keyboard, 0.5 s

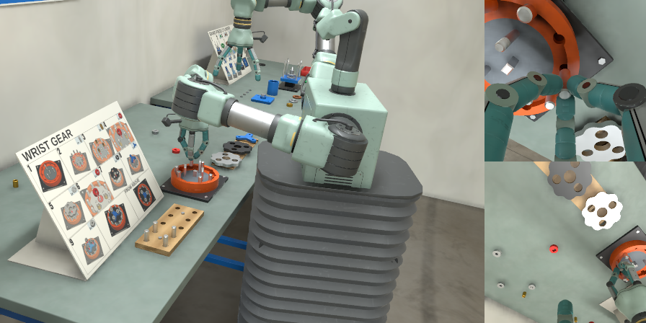R 24 382 1670, 0 100 0, -4 0 -100, 142, tips 0 -82 147, 71 41 147, -71 41 147. L -94 600 1422, 0 100 0, -84 0 54, 6, tips 0 11 146, 10 -5 146, -10 -5 146. Base. Camera 676, 4 39 92, 99 -11 0

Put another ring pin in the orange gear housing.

L> f10 x6 thumb 0 1 1 middle 1 -1 0
